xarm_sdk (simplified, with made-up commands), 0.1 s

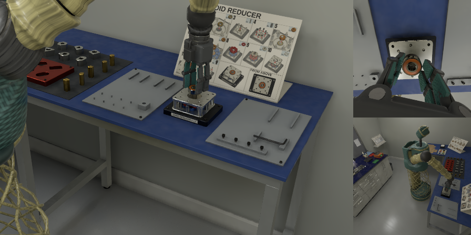R 681 -229 98, 0 0 -100, -8 -100 0, 45. Base. Camera -329 -1062 722, 64 58 -50, 69 -72 5
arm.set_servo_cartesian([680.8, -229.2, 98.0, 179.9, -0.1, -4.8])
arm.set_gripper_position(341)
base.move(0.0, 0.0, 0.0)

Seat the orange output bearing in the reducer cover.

arm.set_servo_cartesian([681.3, -228.3, 95.7, 179.9, -0.1, -4.8])
arm.set_gripper_position(268)
